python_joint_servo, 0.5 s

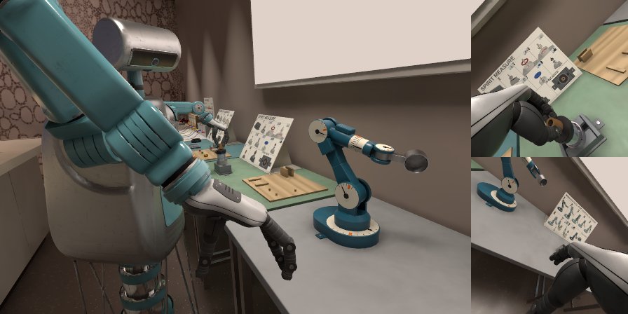R joints 15 147 -44 136 22 1 105, 347 -434 1023, 0 0 -100, 100 0 0, 96, tips 15 -12 123, 21 106 124, 4 106 125. L joints 88 132 -86 108 98 -48 -5, 240 641 1002, 0 0 -100, -94 -33 0, 15, tips 16 -30 124, 21 -59 125, 4 -60 125. Torso joints 289. Base. Camera 359 -775 1264, -3 97 -23, 100 2 -7
right.servo_j([0.267, 2.559, -0.772, 2.371, 0.376, 0.012, 1.835])
right.gripper.move(0.096)
right.move_thumb(0.015, -0.012, 0.123)
right.move_index(0.021, 0.106, 0.124)
right.move_middle(0.004, 0.106, 0.125)
left.servo_j([1.532, 2.299, -1.501, 1.892, 1.717, -0.832, -0.089])
left.gripper.move(0.015)
left.move_thumb(0.016, -0.030, 0.124)
left.move_index(0.021, -0.059, 0.125)
left.move_middle(0.004, -0.060, 0.125)
torso.move(0.289)
base.move(0.000, 0.000, 0.000)

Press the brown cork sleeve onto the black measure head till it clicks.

right.servo_j([0.265, 2.560, -0.769, 2.372, 0.377, 0.010, 1.837])
left.servo_j([1.537, 2.292, -1.539, 1.889, 1.705, -0.800, -0.092])
left.gripper.move(0.000)
left.move_thumb(0.017, -0.042, 0.121)
left.move_index(0.020, -0.051, 0.123)
left.move_middle(0.004, -0.056, 0.124)
